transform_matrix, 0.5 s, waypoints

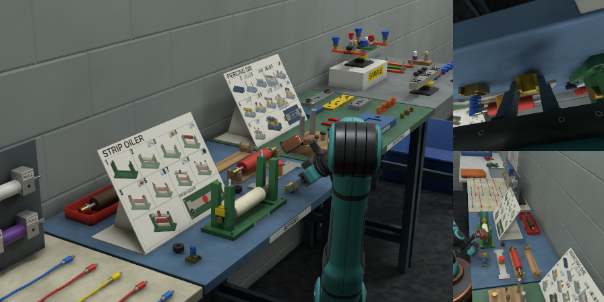R 268 -306 840, 72 -19 -67, 25 97 0, 30. Base. Camera -169 1783 1724, 28 -90 -34, -95 -30 0
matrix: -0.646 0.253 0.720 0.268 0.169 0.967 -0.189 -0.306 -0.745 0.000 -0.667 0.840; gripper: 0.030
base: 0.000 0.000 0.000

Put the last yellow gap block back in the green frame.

matrix: -0.643 0.257 0.721 0.262 0.174 0.966 -0.190 -0.287 -0.746 0.003 -0.666 0.900; gripper: 0.000
